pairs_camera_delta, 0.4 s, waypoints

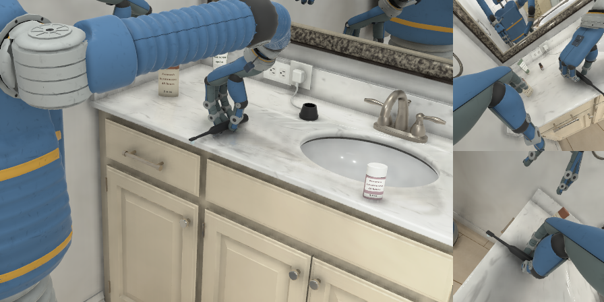R -1 -86 2007, 0 89 46, -79 -28 54, 21, tips 27 51 198, 37 98 199, 7 98 199, -22 94 194. L -275 -283 1994, -5 90 43, -61 32 -73, 154, tips 26 17 196, 37 -167 198, 7 -168 200, -22 -169 194. Camera 825, 5 -90 -44

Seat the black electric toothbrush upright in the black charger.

R: position x=+0 y=-9 z=-4 rotation rx=-0.1 ry=+0.4 rz=+0.3 grip=-15 thumb thumb_x=+1 thumb_y=+19 thumb_z=-6 index index_x=-1 index_y=-12 index_z=-4 middle middle_x=+0 middle_y=-4 middle_z=-2 ring ring_x=+0 ring_y=-2 ring_z=-1 | L: position x=+0 y=+0 z=+0
